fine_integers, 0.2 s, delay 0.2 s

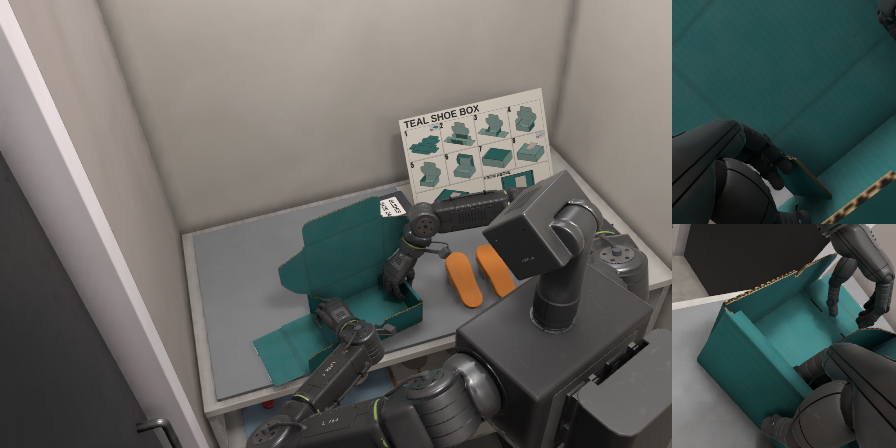R 501 -63 44, 1 -13 -99, 2 99 -13, 3, tips 15 33 104, 20 49 106, 3 48 104, -10 47 101, -23 45 91. L 527 121 60, 50 -7 -86, -86 11 -51, 30, tips 12 -20 104, 18 -65 105, 4 -59 106, -11 -59 102, -23 -60 92. Base. Camera -301 579 1203, 64 -38 -67, -57 -81 -9
50069,-6295,4423,330,31277,-2057,342,1530,3253,10373,2037,4908,10571,259,4803,10377,-1048,4689,10073,-2295,4537,9081,52677,12113,6030,-18099,20566,-5604,2970,1246,-1981,10420,1798,-6511,10524,358,-5909,10560,-1085,-5940,10222,-2346,-6045,9161,0,0,0

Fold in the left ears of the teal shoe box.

49956,-6294,3381,265,31299,-2126,0,1542,6281,8660,1653,3248,9750,304,4347,10183,-1032,4603,9997,-2291,4592,9119,52680,12119,6020,-18099,20567,-5599,2997,1246,-2004,10490,1866,-6594,10532,360,-5904,10563,-1082,-5945,10219,-2340,-6062,9161,-1,-3,-2
